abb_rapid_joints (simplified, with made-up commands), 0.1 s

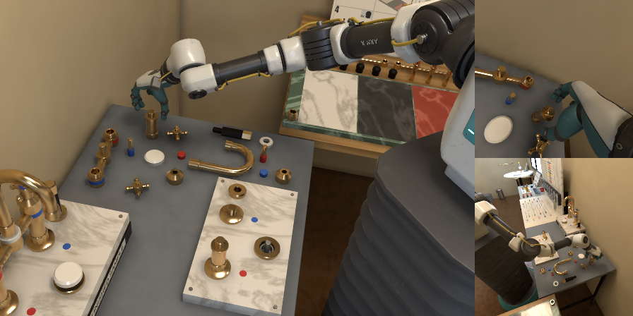R joints -5 56 69 28 -48 56, 346 -708 91, 0 0 -100, 53 -85 0, 63, tips 15 7 124, 23 86 126, 6 85 125, -10 40 66, -21 39 60. Torso joints 453. Base. Camera 701 304 938, -39 -62 -69, -88 46 8
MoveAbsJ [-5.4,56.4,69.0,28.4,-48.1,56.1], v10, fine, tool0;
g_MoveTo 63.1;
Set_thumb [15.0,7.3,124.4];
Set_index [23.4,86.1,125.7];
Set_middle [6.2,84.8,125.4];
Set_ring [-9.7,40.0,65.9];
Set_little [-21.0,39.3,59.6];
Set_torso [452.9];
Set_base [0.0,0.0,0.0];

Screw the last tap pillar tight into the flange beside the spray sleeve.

MoveAbsJ [-1.4,52.3,63.7,25.6,-46.1,52.6], v300, fine, tool0;
g_MoveTo 60.4;
Set_thumb [15.0,14.3,124.4];
Set_index [23.4,84.1,125.7];
Set_middle [6.2,83.8,125.4];
Set_ring [-9.7,40.0,64.9];
Set_little [-21.0,39.3,58.6];
Set_base [0.0,-0.1,0.0];
